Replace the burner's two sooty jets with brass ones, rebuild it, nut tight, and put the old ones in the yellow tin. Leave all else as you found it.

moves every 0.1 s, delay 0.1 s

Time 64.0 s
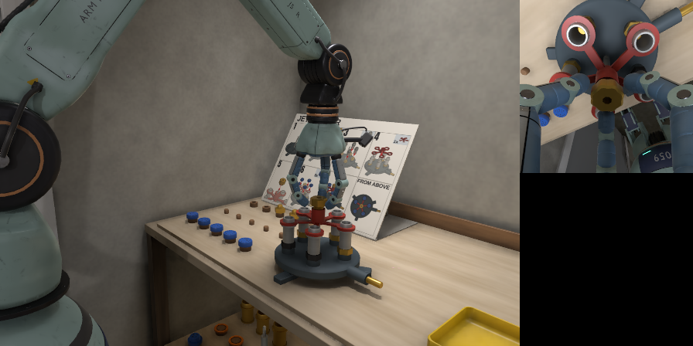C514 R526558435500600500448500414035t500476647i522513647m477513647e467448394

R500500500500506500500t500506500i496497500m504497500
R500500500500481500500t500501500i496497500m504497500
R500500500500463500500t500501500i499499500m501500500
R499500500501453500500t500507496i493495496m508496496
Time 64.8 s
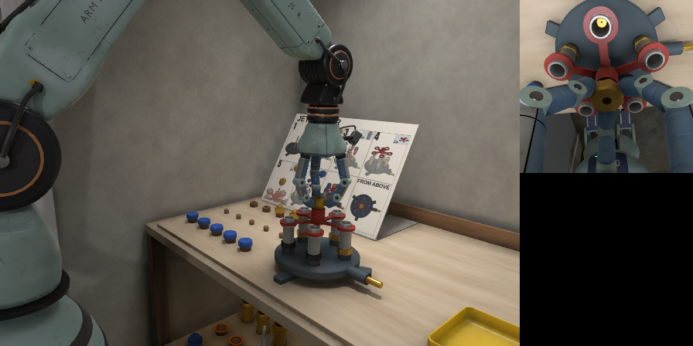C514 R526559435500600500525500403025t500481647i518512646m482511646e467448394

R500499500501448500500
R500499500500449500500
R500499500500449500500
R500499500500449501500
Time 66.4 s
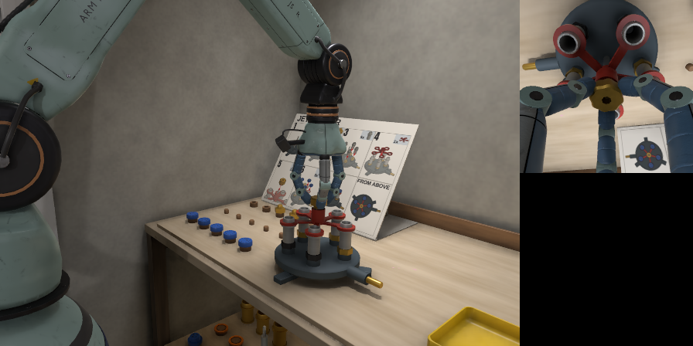C514 R526558435500600500479500598025t500480647i518511646m482511646e467448394

R499499500500449500500
R499499500501449500500
R500499500501449501500
R500499500500448501500
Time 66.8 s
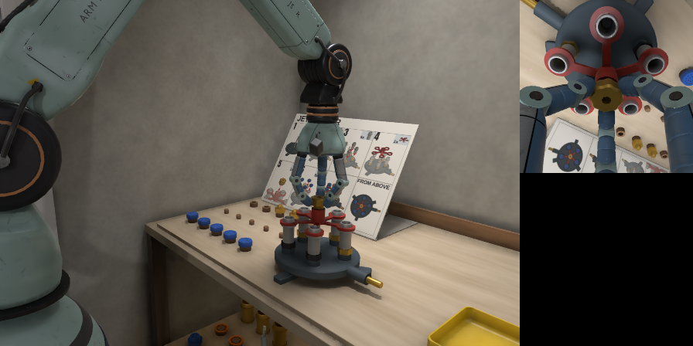C514 R526558435500600500417500555025t500480647i518511646m482510646e467448394

R499499500500449500500
R499499500500450500500
R500499500500457500500
R500499500500467500500
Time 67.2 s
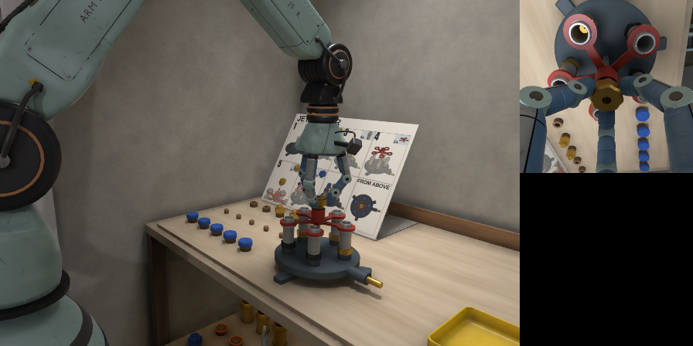C514 R526558435500600500401500483025t500480647i518511646m482510646e467448394

R500499500501483500500
Ri484486490m515489491
R500499500500499500500
hold
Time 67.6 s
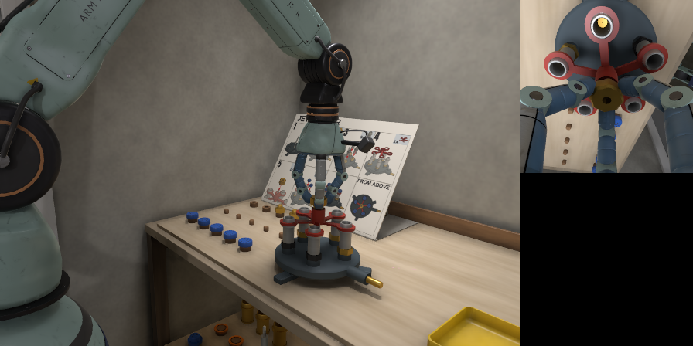C514 R526558435500600500408500462025t500480647i518511646m482510646e467447394

R500499500500502500500t500512494i488489493m512492494
R500499500500513500500t500504498i496496498m504497498
R500500500500525500500t500499500i501501500m499500500
R500500500499537500500t500497500i502502500m497501500
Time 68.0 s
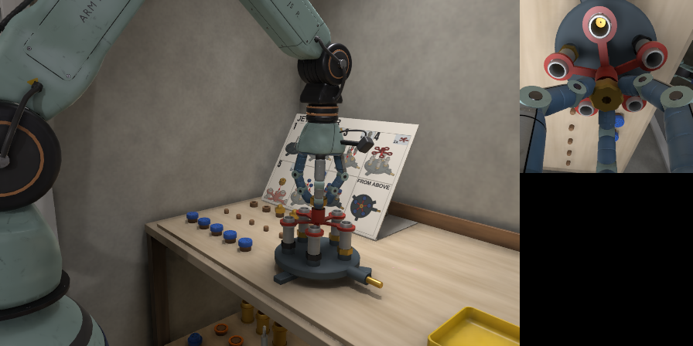C514 R526558435500600500403500474027t500479647i520510646m482511646e467447394

R500500500499547500500t500495500i503503500m495502500
R500500500500550500500t500494500i504503500m494502500
R500500500500552500500i503502500m496502500
R500500500500551500500t500498500m499501500
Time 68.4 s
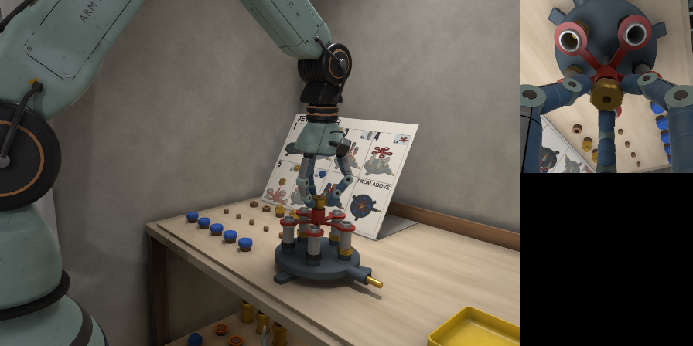C514 R526558435500600500410500543038t500473647i523514646m477513646e467447394

R500500500499550500500
R500500500499551500500
R500500500500552500500
R500500500500551500500
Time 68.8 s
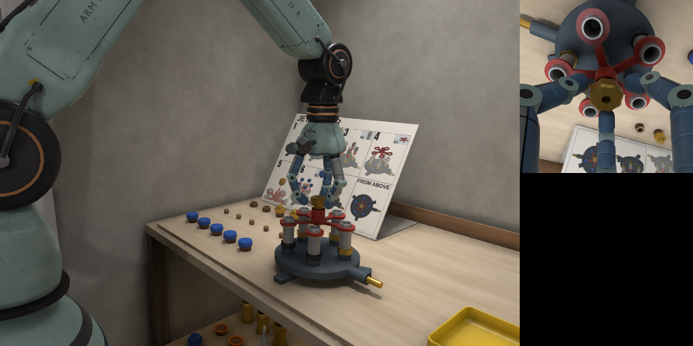C514 R526558435500600500465500594039t500472647i524514646m476514646e467448394

R500500500499550500500
R500500500499552499500
R500500500500551499500
R500500500500550500500
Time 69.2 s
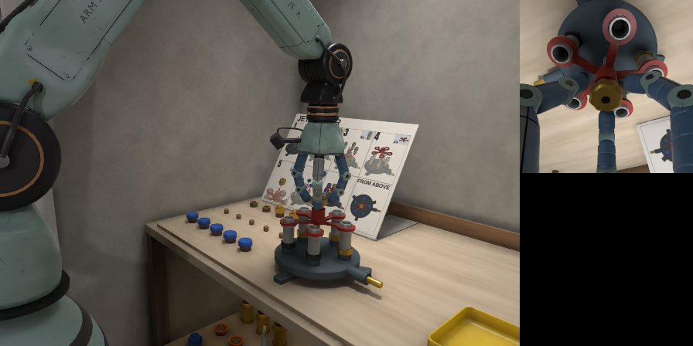C514 R526558435500600500541500591039t500472647i524514646m476514646e467447394

R500500500500551500500
R500500500500551500500
R500500500500551500500
R500500500499551500500
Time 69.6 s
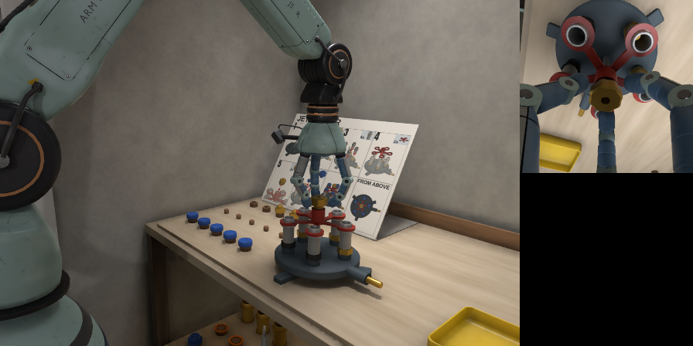C514 R526558435500600500593500537039t500472647i524514646m476514646e467448394

R500500500499552499500
R500500500500551499500
R500500500500550500500
R500500500500552500500
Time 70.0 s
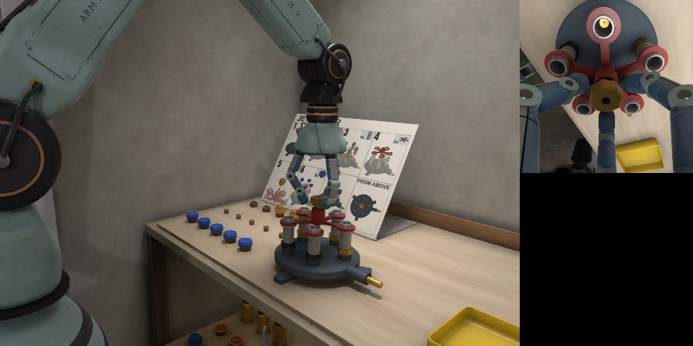C514 R526558435500600500592500461039t500472647i524514646m476514646e467448394

R500500500499551500500
R500500500499551500500
R500500500500551499500
R500500500500551499500
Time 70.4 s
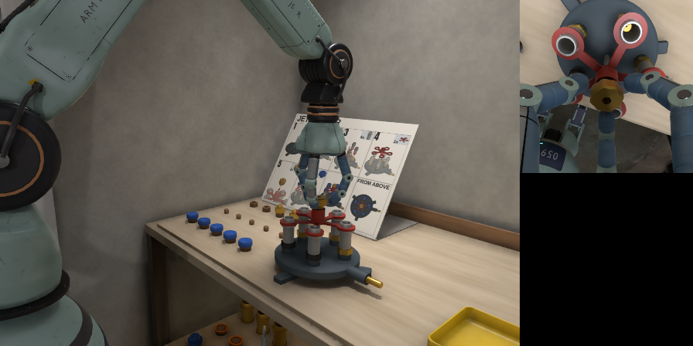C514 R526558435500600500539500408039t500472647i524514646m476514646e467448394

R500500500499551500500
R500500500499551500500
R500500500500549499500t500506499i496498500m503498500
R500500500500542499500
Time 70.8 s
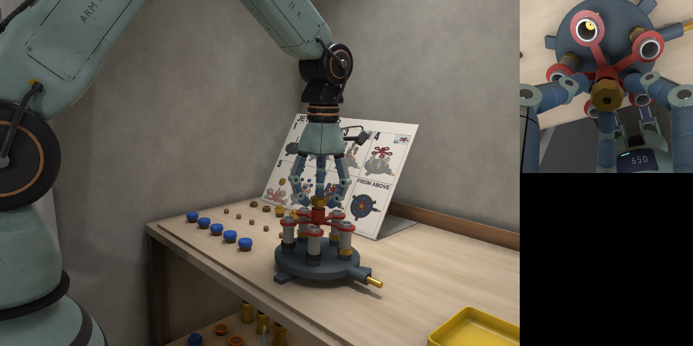C514 R526558435500600500463500407039t500472647i524514646m477514646e467448394

R500500500500530500500t500505500i496497500m503498500
R500500500500505500500t500504500i496497500m503498500
R500500500500481500500t500504500i496497500m503498500
R499500500500463500500t500499500i501500500m501499500
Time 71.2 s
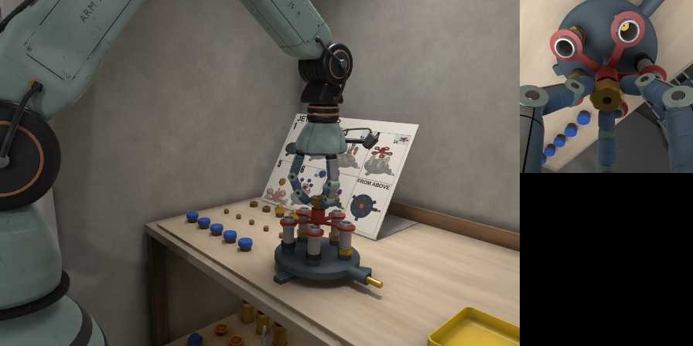C514 R526558435500600500440500420029t500479647i519512647m480512646e467448394

R500500500500453500500t500505498i493495497m506497498
R500500500500449500500t500511495i486491493m513493494
R500500500500449501500t500516493i481487489m518490490
R499499500500448501500
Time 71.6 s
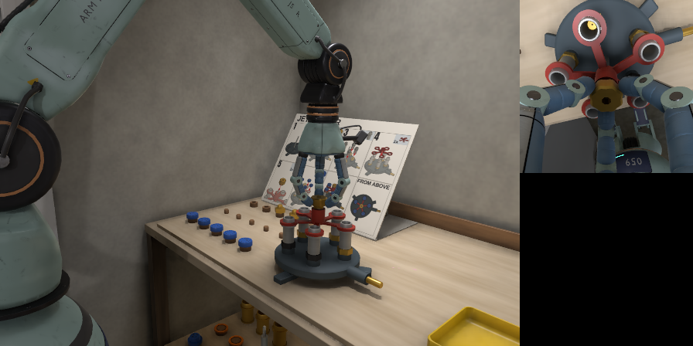C514 R526558435500600500505500400026t500479646i518511646m481510646e467448394

R499499500501448500500
R499499500501450500500i483489490
R500499500500450501500
R500499500500449501500
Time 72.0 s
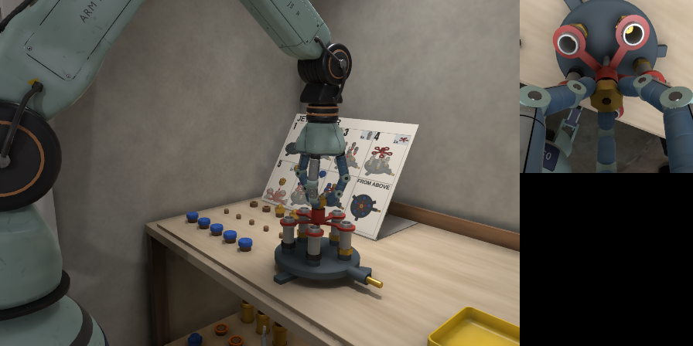C514 R526558435500600500574500432025t500480646i518511646m482510646e467448394

R500499500501448500500
R500499499501448500500
R500499500500449500500
R500499500500450500500
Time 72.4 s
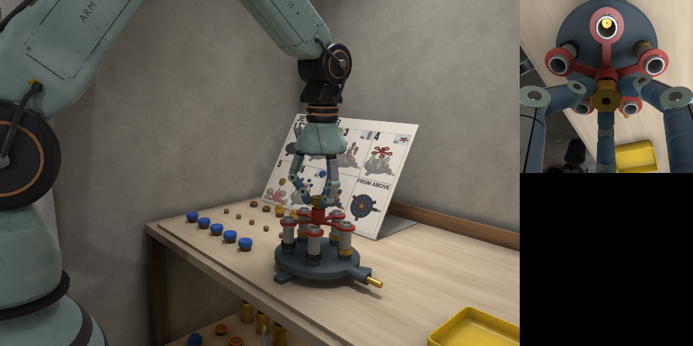C514 R526558435500600500600500505025t500480646i518511646m482510646e467447394

R500499500500449501500
R500499500500449501500
R500499500501449500500
R500499500501449500500
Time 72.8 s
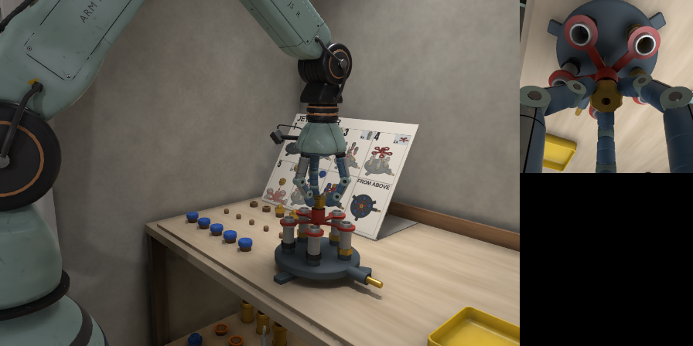C514 R526558435500600500569500573025t500480646i518510646m482510646e467447394

R501499500500449500500
R501499500500448500500
R500499500500448500500
R500499501500450501500
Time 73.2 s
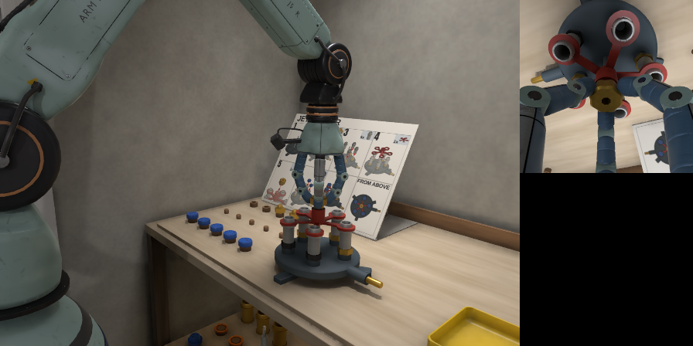C514 R526558435500600500498500600025t500480646i518510646m482510646e467447393

R500499501500449501500
R500499501501448500500
R500499501501449500500
R500499501500449500500
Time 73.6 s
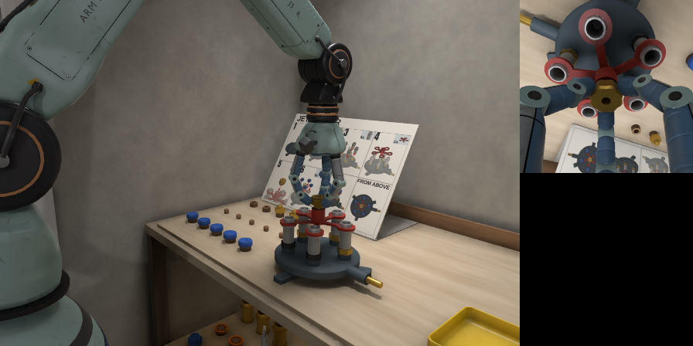C514 R526558435500600500429500570025t500480646i518510646m482510646e467447393

R500499501500448500500
R500499501501449501500
R500499501501451501500
R500499501500457500500
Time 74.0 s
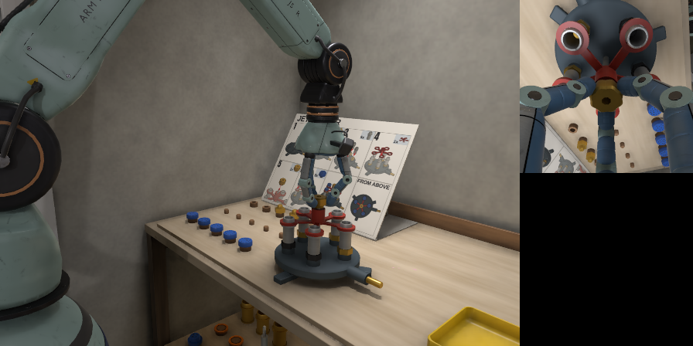C514 R526558435500600500400500501025t500480646i518510646m482510646e467448394

R499499501500467500500m516490492
R499499501500483500500
R500499501500495500500
hold
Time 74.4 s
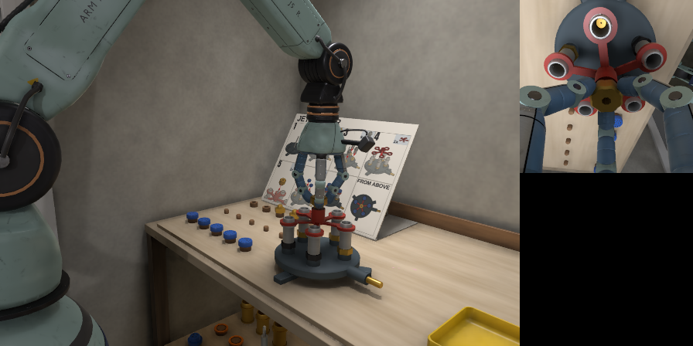C514 R526558435500600500408500462025t500480646i518510646m482510646e467447394

hold
R499499501500513500500t500508497i491495496m508495496
R499499501500527500500t500499500i499500500m501500500
R499499500500539500500t500498500i501501500m498501500
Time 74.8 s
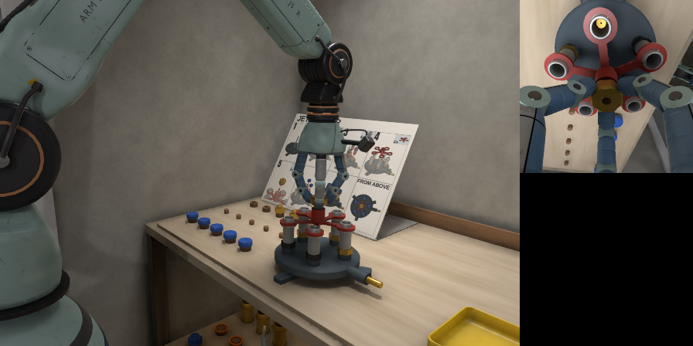C514 R526558435500600500404500473026t500480646i519510646m482511646e467447394

R500499500500548500500t500496500i502502500m496501500
R500500500499551500500t500496500i502503500m496501500
R500501500499551500500i502502500m497501500
R500501500500551500500t500498500i502501500
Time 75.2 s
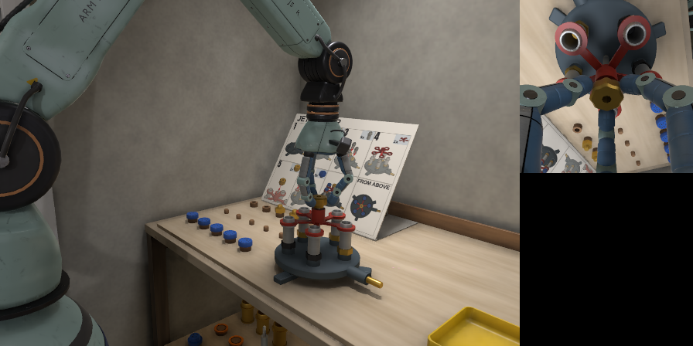C514 R526558435500600500410500543034t500475647i522513647m478512646e467447394

R500500500500550500500m499501500
R500499500499550500500t500499500
R500500500499551500500t500499500i501501500m499501500
R500500500500551499500
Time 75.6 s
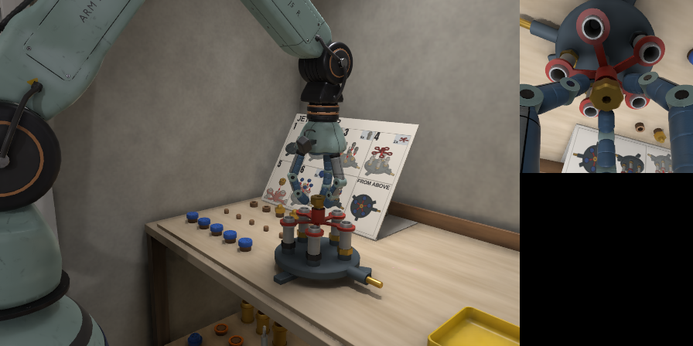C514 R526558435500600500465500594037t500473647i523513647m477513646e467447394

R500500500500551499500
R499500500500550500500
R500500500500551500500
R500500500499552500500
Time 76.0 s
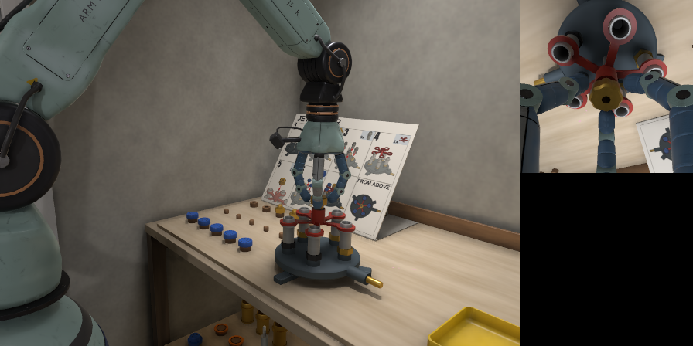C514 R526558435500600500540500592039t500473647i524514647m476514646e467447393

R500500500499551500500
R500500500500550500500
R500500500500552499500
R500500500500551499500
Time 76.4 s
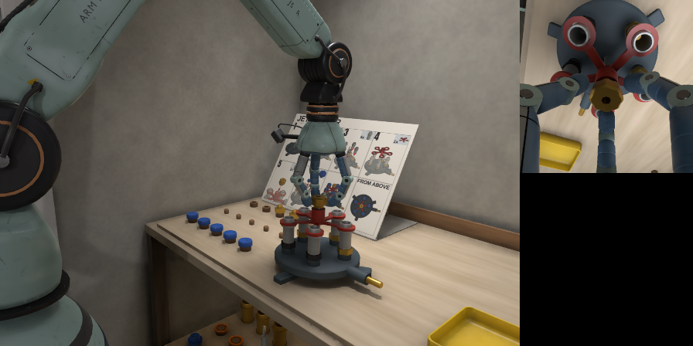C514 R526558435500600500593500536039t500473647i524514647m476514646e467447394

R500500500500550500500
R500500500500551500500
R500500500499551500500
R500500500499551500500
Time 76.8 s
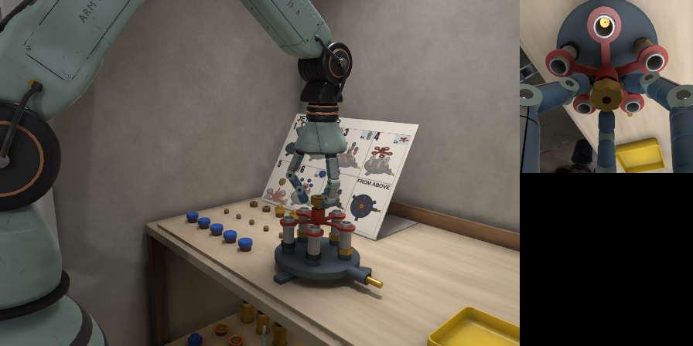C514 R526558435500600500592500461039t500473647i524514647m476514646e467447394

R500500500500551499500
R500500500500551499500
R500500500500551500500
R500500500500552500500
